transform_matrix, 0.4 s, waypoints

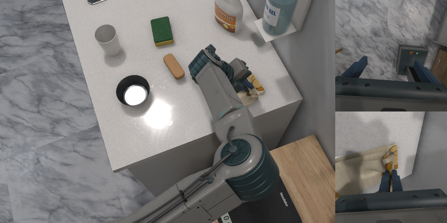R 432 -800 956, -13 -58 -80, 11 -81 57, 5. L 451 377 1107, 0 0 -100, 0 -100 0, 110. Camera 22 -526 1947, 40 -2 -92, -33 -94 -12
right matrix: 0.985 0.108 -0.134 0.432 0.009 -0.811 -0.585 -0.800 -0.172 0.575 -0.800 0.956; gripper: 0.005
left matrix: 1.000 -0.001 -0.001 0.451 -0.001 -1.000 0.001 0.377 -0.001 -0.001 -1.000 1.107; gripper: 0.110

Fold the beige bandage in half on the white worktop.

right matrix: 0.985 0.108 -0.133 0.433 0.009 -0.810 -0.587 -0.802 -0.171 0.577 -0.799 0.951; gripper: 0.030
left matrix: 1.000 -0.001 0.000 0.450 -0.001 -1.000 0.000 0.377 0.000 0.000 -1.000 1.107
